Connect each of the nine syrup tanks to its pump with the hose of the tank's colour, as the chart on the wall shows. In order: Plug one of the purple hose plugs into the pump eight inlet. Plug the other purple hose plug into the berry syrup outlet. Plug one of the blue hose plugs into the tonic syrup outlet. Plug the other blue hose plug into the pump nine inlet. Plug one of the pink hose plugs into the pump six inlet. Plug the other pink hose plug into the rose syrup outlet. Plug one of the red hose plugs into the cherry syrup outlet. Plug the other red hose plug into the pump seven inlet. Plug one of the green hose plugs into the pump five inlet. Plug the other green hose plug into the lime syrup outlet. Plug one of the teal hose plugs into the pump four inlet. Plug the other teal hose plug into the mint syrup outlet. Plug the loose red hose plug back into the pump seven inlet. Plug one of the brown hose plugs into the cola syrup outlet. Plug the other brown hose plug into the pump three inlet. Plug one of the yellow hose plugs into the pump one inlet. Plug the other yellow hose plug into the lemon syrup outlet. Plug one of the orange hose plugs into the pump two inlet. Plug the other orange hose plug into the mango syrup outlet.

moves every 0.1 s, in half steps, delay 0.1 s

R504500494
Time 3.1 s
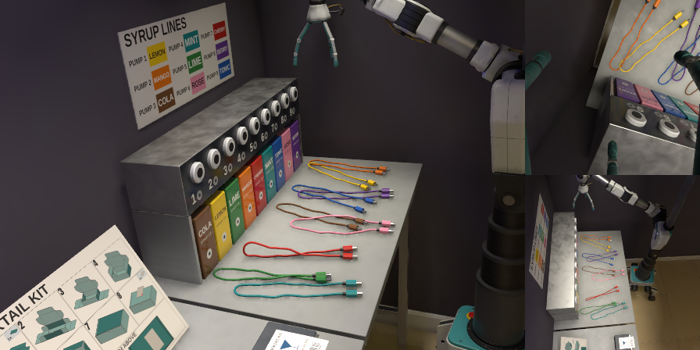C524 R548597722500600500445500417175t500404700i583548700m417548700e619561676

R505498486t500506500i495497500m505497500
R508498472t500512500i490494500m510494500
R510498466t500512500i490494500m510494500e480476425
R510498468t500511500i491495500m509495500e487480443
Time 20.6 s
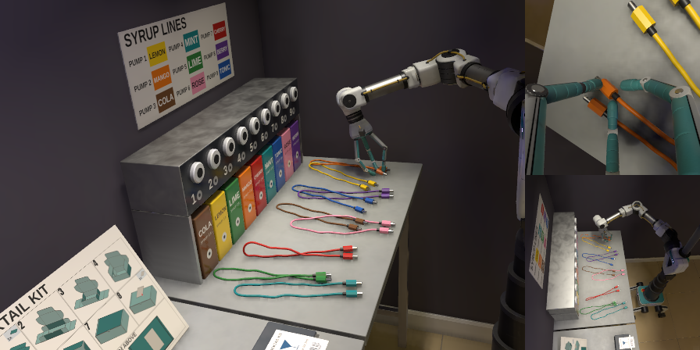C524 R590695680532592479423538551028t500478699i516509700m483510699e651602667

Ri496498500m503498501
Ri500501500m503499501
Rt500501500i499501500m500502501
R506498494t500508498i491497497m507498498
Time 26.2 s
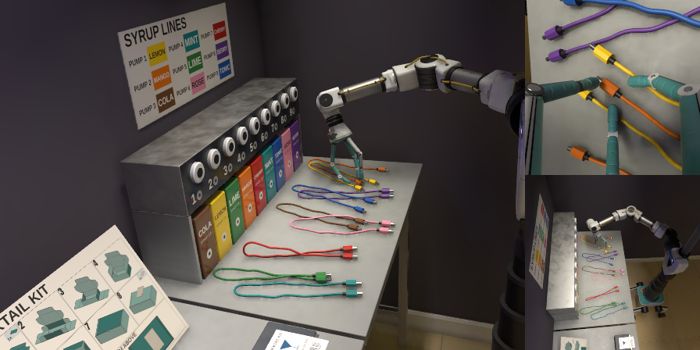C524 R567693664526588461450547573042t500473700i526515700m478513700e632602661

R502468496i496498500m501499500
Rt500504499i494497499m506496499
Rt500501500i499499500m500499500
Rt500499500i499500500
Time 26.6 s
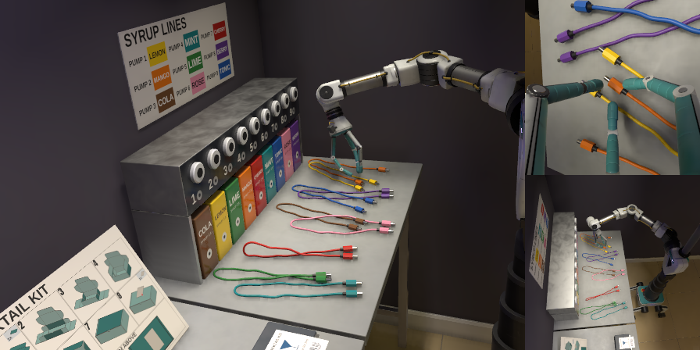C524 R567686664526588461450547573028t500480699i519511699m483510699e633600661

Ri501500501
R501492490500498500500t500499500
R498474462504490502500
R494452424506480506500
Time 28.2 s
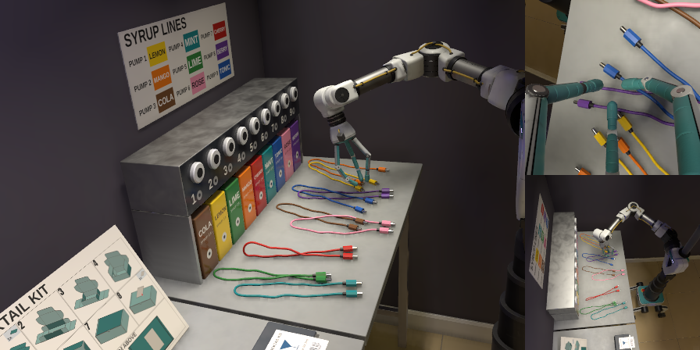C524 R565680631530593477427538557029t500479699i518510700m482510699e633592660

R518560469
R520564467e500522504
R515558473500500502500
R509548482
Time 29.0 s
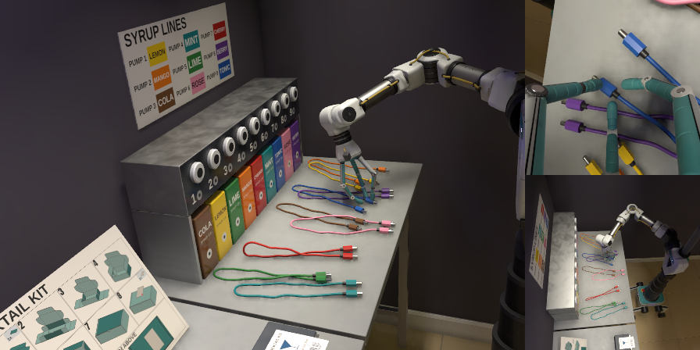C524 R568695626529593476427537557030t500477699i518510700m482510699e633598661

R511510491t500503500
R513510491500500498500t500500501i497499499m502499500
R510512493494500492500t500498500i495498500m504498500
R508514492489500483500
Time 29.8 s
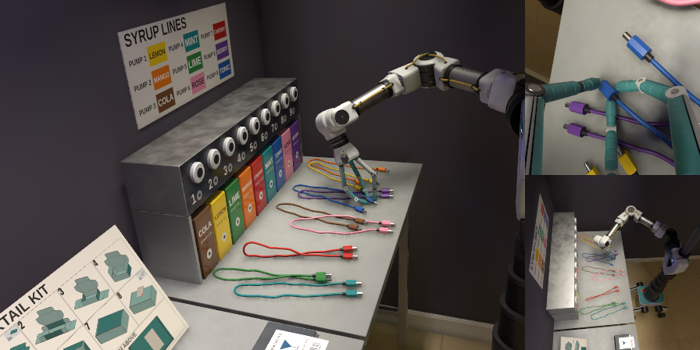C524 R570696625536589471430546555022t500475699i512505698m487505698e630600660

R506498494t500505498i497500499m503501499
R506490494t500511496i490496496m511496496
R504476496t500517495i483491493m519491493
R502462496t500514496i481490491m519489492
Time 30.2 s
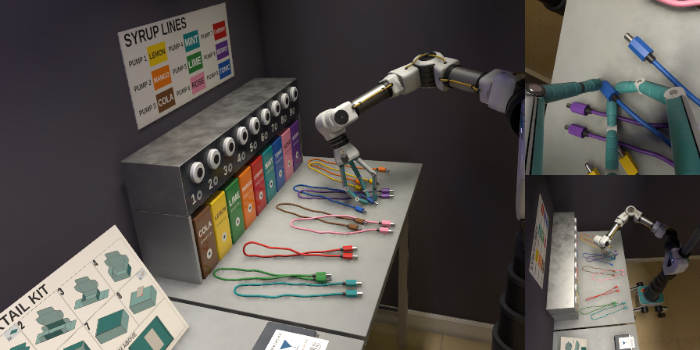C524 R570696625537588471431547555019t500477698i510505698m488506698e629600660

R502448496t500510497i481490491
R502444496t500509498e510474503
R502454498
Ri483491493
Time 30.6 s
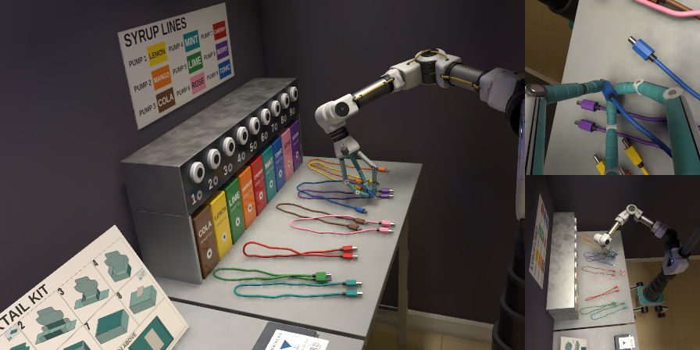C524 R571690624537588470431547554013t500481697i508504697m491504697e631598660

hold
hold
hold
hold
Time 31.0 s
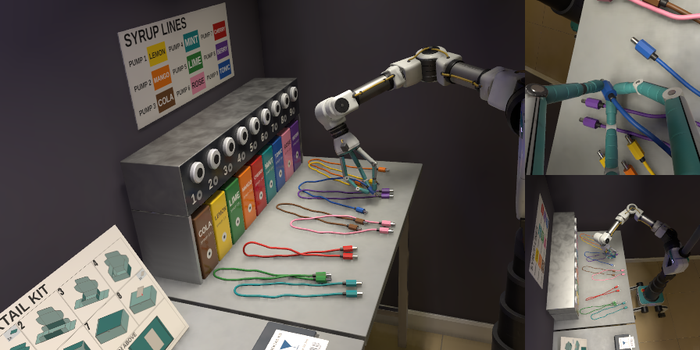C524 R571686625537588470431547554013t500480698i508503698m491504697e631596660

hold
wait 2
Rm518492493
hold
hold
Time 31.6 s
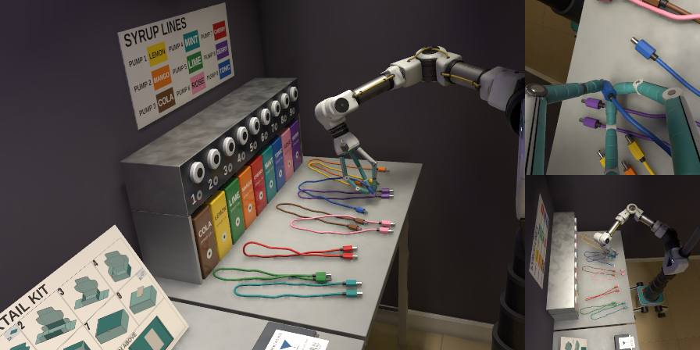C524 R571686625537588470431547554013t500480698i508503698m491504697e631596660

R510484507502492502500
R521472519502484502500
R542466538502478502500
R561470555500472500500
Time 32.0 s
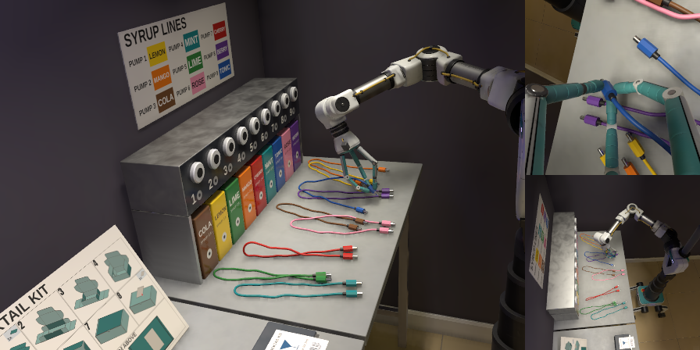C524 R571686625537588471430547553013t500480698i508503698m491504697e632595660

R574482572500470500500i482492492
R582496581500466500500
R582516579500466500500
R576534572500468498500
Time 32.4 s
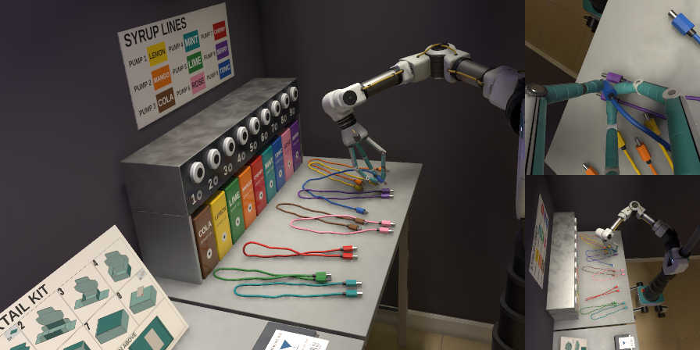C524 R581682636540589478421546541013t500480698i508503698m491504698e641595664

R559548553500470498500e530518510
R538554534500474498500e512516505
R521552517502480498500
R510546505
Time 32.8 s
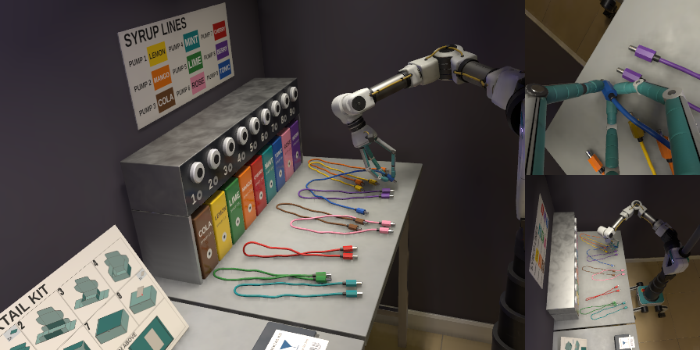C524 R592688647544588484416547528012t500480698i508503698m491504698e648598666

R504536500
R502526498t500507498i486494494m513493494
R500514498t500502499i495498498m504498498
Rt500499500i501500500m499500500
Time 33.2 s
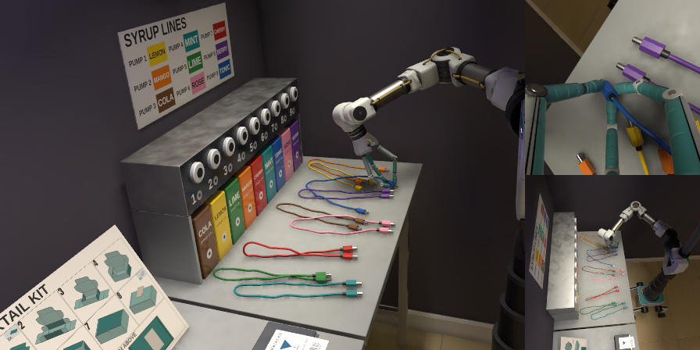C524 R593694648545588487415547524013t500480698i508503698m491504698e646600666

Ri501500500m499500500
Rt500498501i501500500m499500500
Rt500499500i501500499m499500499
R502500496t500497500i503501500m497502500
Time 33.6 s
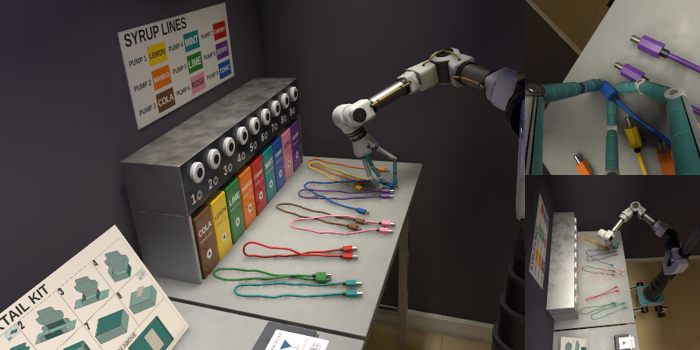C524 R593696648546588487415547524018t500477698i510505698m489505698e646600666

Rt500497500i504502500m497502500
Rm497502500
Rt500499500i503502500
R502496498m497502501
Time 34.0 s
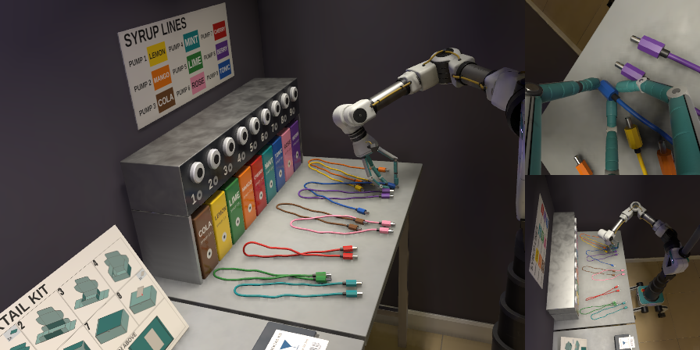C524 R593696648545588487415547524023t500474698i512505698m487506697e646600666

R502480498i502502501
R502462498t500499502i506506503m494505503
R500444498t500501502i504504502m496504502
R500440496t500503501m498502501
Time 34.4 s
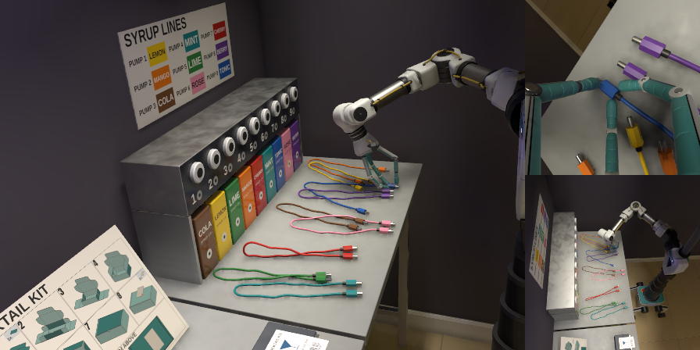C524 R593694648545588487415547524029t500473698i515508699m484508698e647600666

R500452496t500505500
Rt500504499i495497499m505497499
Rt500510497i487493496m513493496
Rt500501500i501501500m499500500
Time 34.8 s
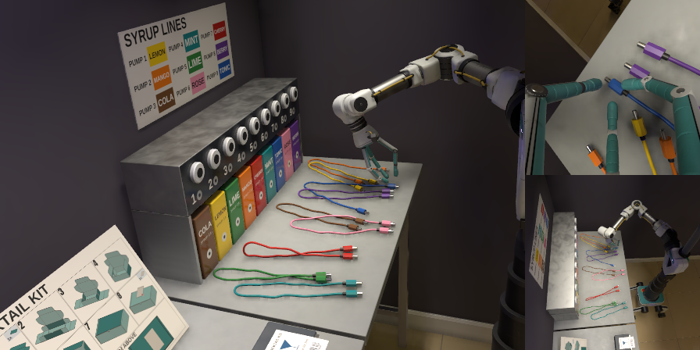C524 R593687648545588487415547524029t500478699i517510700m483510699e648597666

Rt500499501
hold
R496494494500502502500
R477478481502514504500
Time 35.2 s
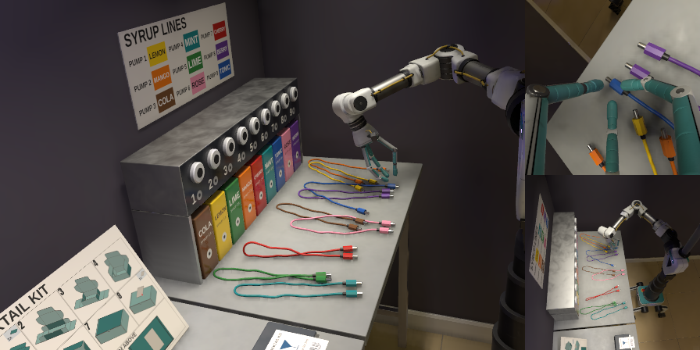C524 R593686648545588487415547524028t500479699i517510699m482510699e648597666

R450462459504528506500e474476491
R414450431506542508500
R381446407507552510500
R360454390507558510500
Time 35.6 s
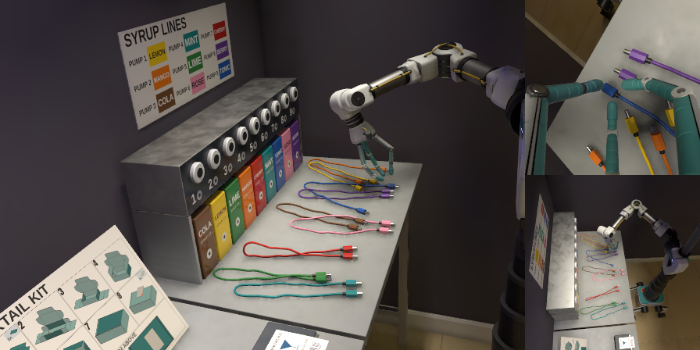C524 R587683643541590484417544534029t500479699i518511699m482510699e645594665

R352468384505560510500e400480459
R370494395504558508500
R394516416502550508500
R435522446500536506500
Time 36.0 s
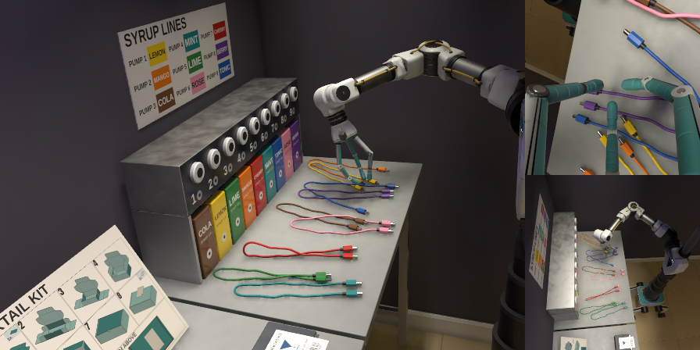C524 R564678626531592476429539559029t500479699i518511699m482510699e631591659

R468516470500520504500
hold
hold
hold
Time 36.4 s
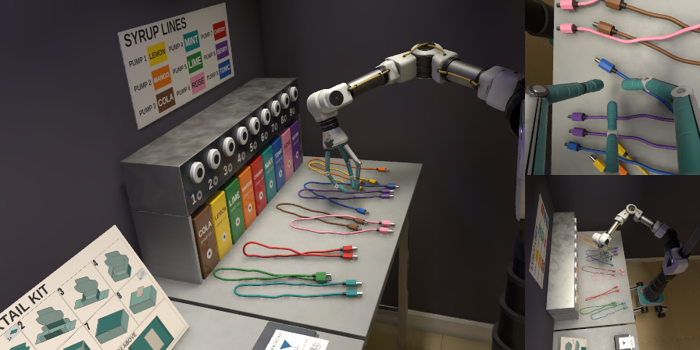C524 R556681619525593472438538569029t500479699i518511699m482510699e626592657

hold
R507516482500498500500
R514536465500496500500
R519554451500492500500
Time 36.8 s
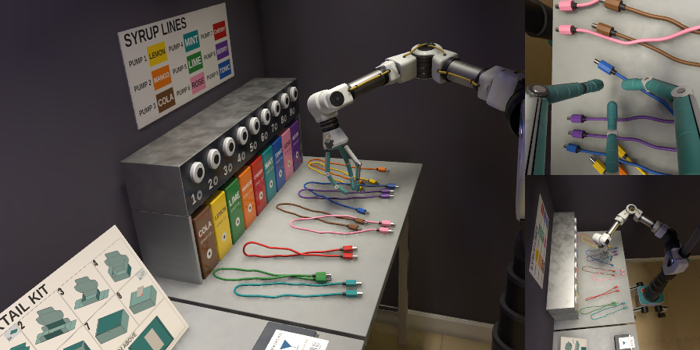C524 R556681619524593472438537569029t500479699i518511699m482510699e626592657

R521560447500492500500
R516556459
R509548474500496500500
R505540488
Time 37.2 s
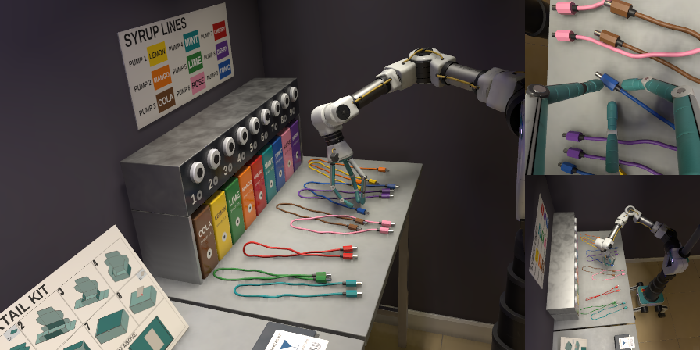C524 R559691612526593473436538567029t500479699i518511699m482510699e624596657

R502532494e494510498
R506522494e494508498
R509512490
R513512487
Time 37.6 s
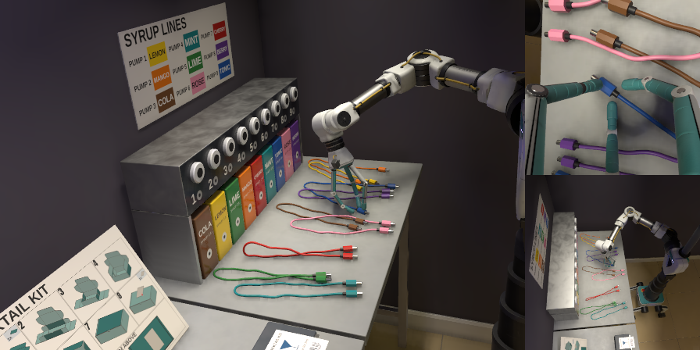C524 R559695611526593473435538566030t500478699i518511699m482510699e623597656

R513512487500500498500t500499500i498498500m502499500
R511512491494500492500i496497500m504498500
R506514492487500485500
R504512494487500487500t500498500i496499500m504498500
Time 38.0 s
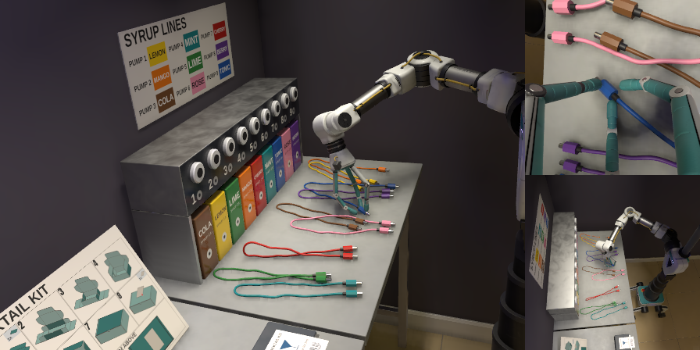C524 R560695609528592471436540566026t500477699i515508699m485508699e623598656

R504510496490500491500t500499501i496499501m503499501
Rt500499501i497500501m503500501
R506504494t500499500i497500501m498503501
R506498494t500504499i496500499m503500499
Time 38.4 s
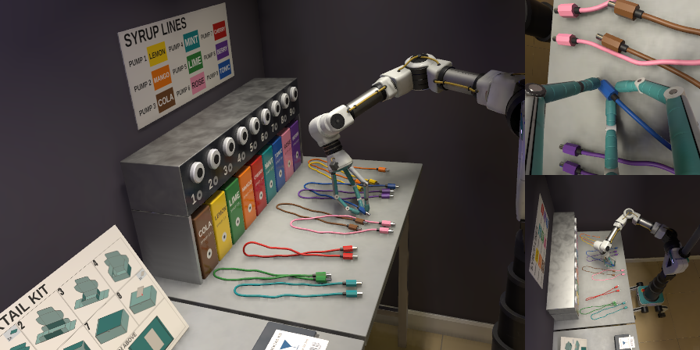C524 R561696609532589467438546563021t500475700i511504699m488505699e621600655

R504490496t500511497i489496496m511496496
R504476496t500516496i483492493m519491493
R502462498t500515496i482489492m520489492
R502450496i483489492m518488492
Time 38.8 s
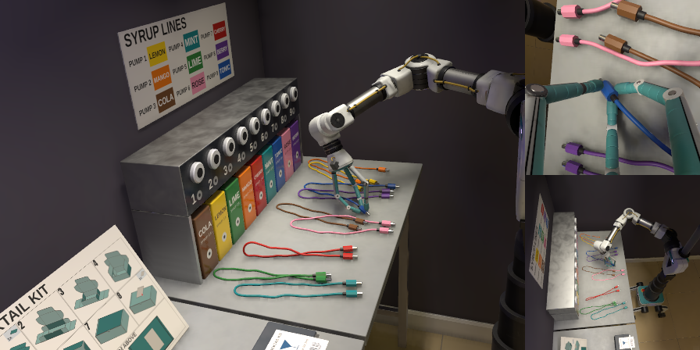C524 R561694609533588466438547563013t500480698i508504698m491505698e621600655

R500444496t500511497i483490492
R500454496m517490493
hold
hold
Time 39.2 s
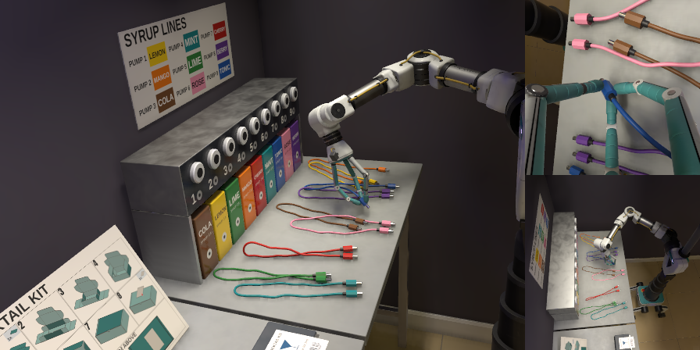C524 R561688609532589467438547563013t500480698i508503698m491504698e623597656

hold
R502496498
hold
hold
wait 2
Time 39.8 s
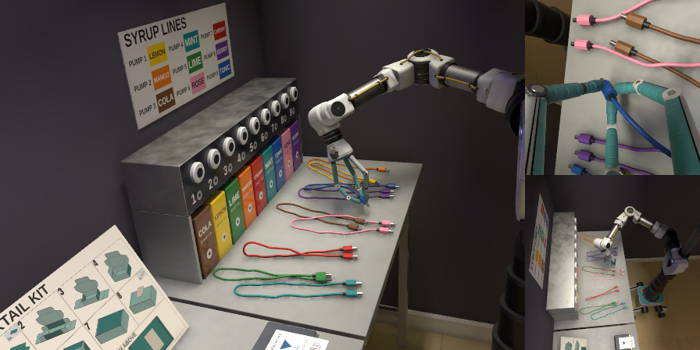C524 R561686609533588466438547563013t500480698i508503698m491504698e623596656

hold
Rm516489492
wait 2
R505484516502486500500e498490500
R512474539502472502500e500484500
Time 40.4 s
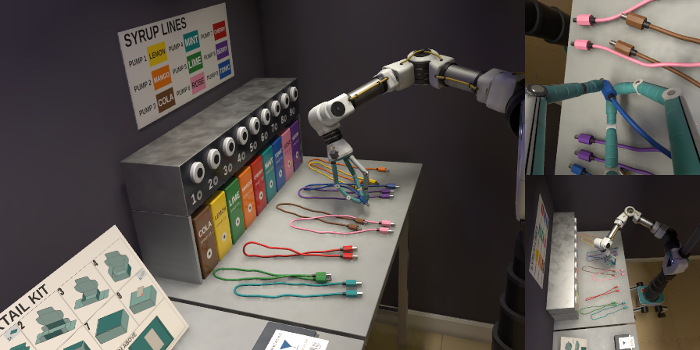C524 R561686609533588466438547563013t500480698i508503698m491504698e623596656

R520470571502456502500
R529478596502446502500
R534498612500440500500
R536518616500438498500
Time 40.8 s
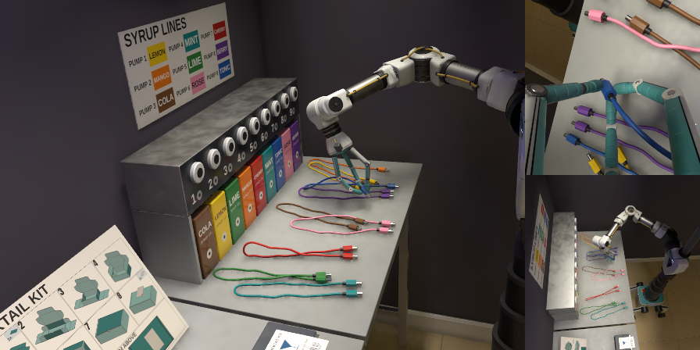C524 R564683620538589475425545548013t500480698i508503698m491503698e624594656

R529540594500440496500
R520554565500448496500e486528495
R512558535500464496500
R505552514502480498500
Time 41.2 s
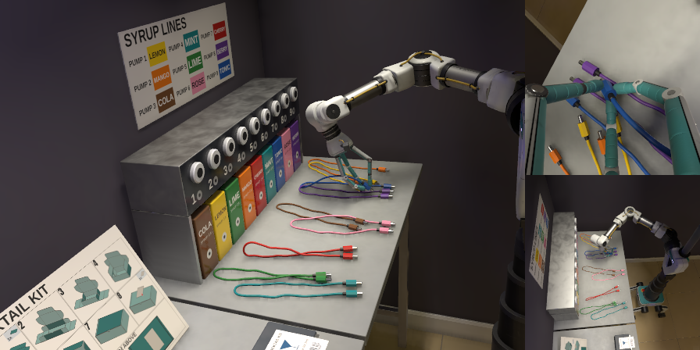C524 R569689636545588487415547523013t500480698i508503698m491503698e624598657

R504538504
R502526498t500509498i487494495m512493495
R502514498t500503499i496498498m504497498
Rt500499500i501500500m499500500
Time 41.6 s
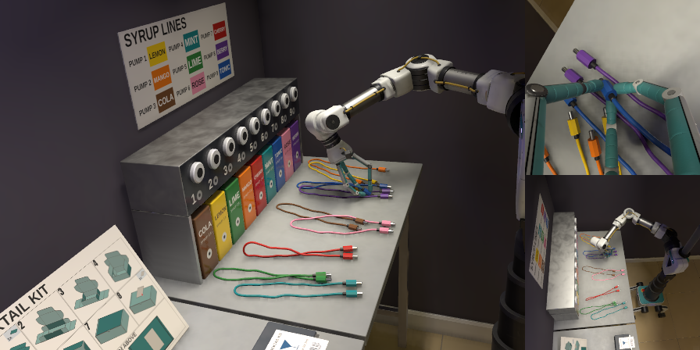C524 R569695637546588490414547519013t500479698i508503698m491504698e622601656

Rt500499500i501500500m499500500
Rt500498500i501501500m499500500
Rt500499500i502502501m499501500
Rt500497500i507505501m495504500
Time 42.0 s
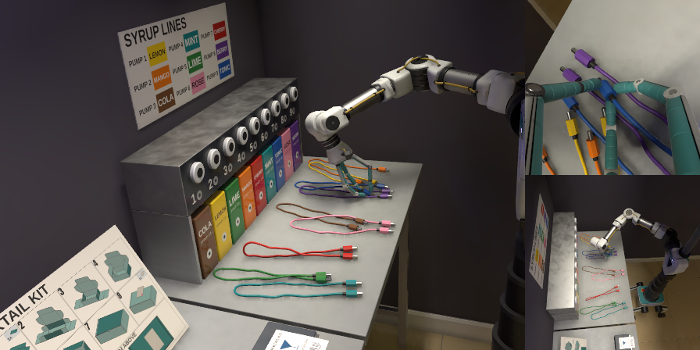C524 R569695637546588490414547519018t500476698i509503697m488504698e622601656

R502502496500500500500t500495501i513510502m492506501
Rt500494501i516512502m492506501
Rt500497501i517513504m494505501
R500498496t500501500i517514504m494505501
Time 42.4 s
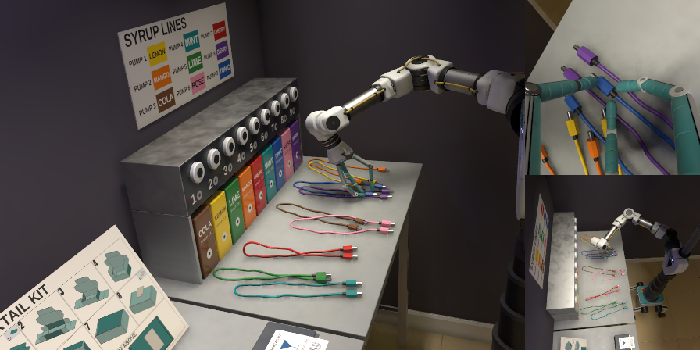C524 R569695638546588490414547518030t500470699i514506696m483508698e622601656

R500484496t500504500i516514505m495505502
R500466496t500502500i508509504m500502501
R500450494t500504500i501503503m502499501
R502442494t500504500
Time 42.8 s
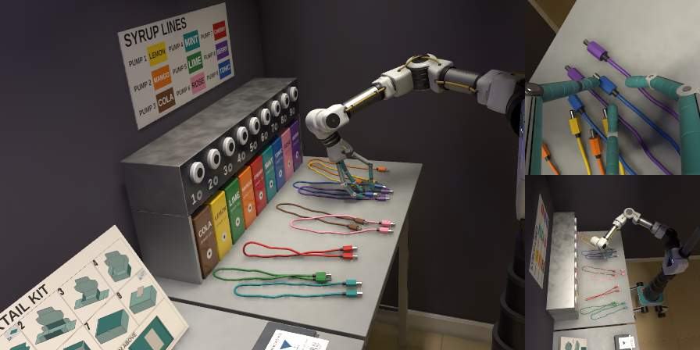C524 R569693638546588490414547518041t500473699i525515700m479512700e623601656

R502452496t500505500i495496499m502499500
Rt500501500m503499499
Rt500505499i492495498m509495498
Rt500502500i499499500m500499500
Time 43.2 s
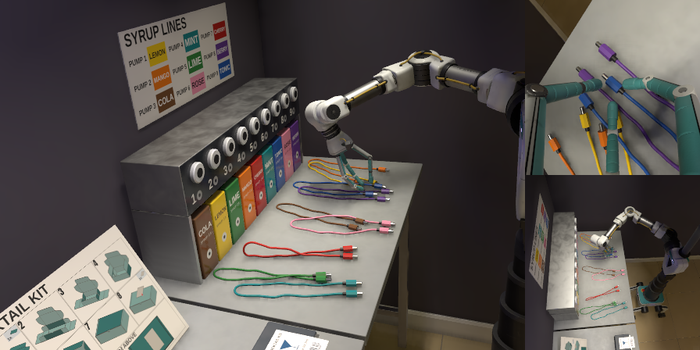C524 R569687637546588490414547518031t500477699i520511699m482511700e624598657

Rt500505499i494497499m504497499
Rt500499501i503502501m495503501
R504492498500500502500
R520466507502500506500
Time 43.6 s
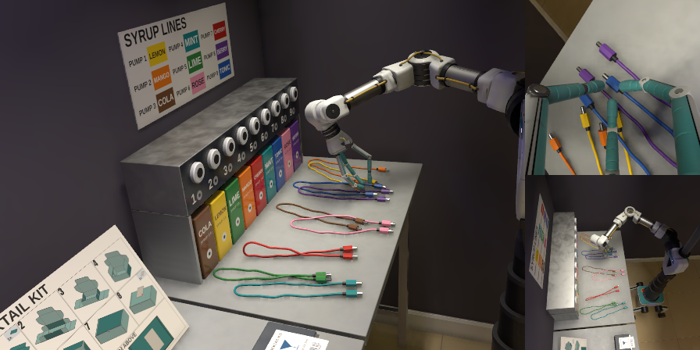C524 R569686637546588490414547519024t500480699i516509699m485509699e624598657

R539440516503502512500
R561448525503502516500e598470539
R568474530503504516500e606484540
R555496523503502512500e577496528
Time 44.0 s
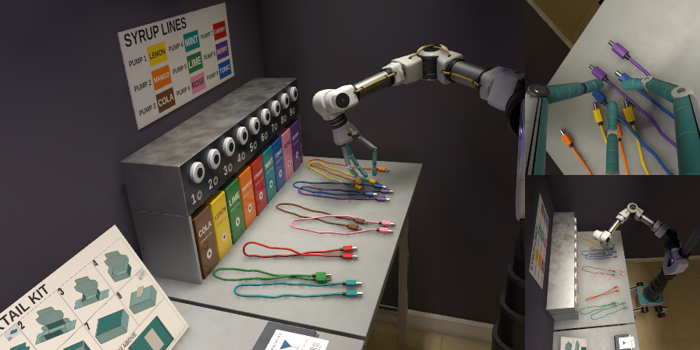C524 R574680640540591491411541520029t500479700i518510699m482510699e632594660

R531504512502502506500e545500514
R512500503
R504498498
hold
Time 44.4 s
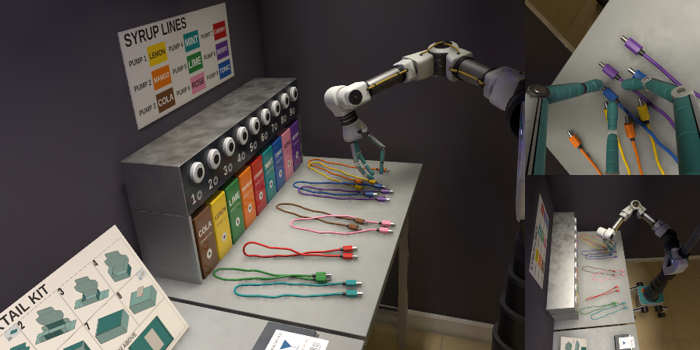C524 R579681643536593491410537521029t500479700i518510699m482510699e641593664

hold
R512518493500504500500
R521538487500508500500
R531556482500512500500
